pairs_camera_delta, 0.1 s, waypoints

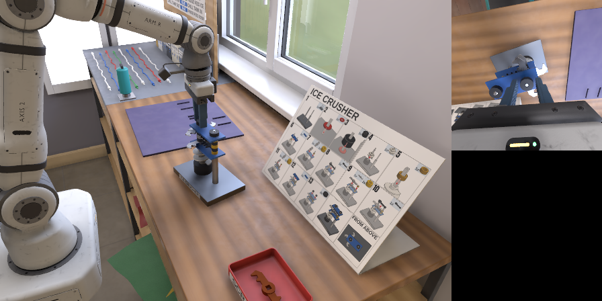R -70 -85 959, 1 84 54, -37 -50 78, 35. Camera 643, 0 -84 -54

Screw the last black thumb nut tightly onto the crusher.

position x=+0 y=+0 z=-1 rotation rx=+0.1 ry=+0.5 rz=+0.3 grip=-35
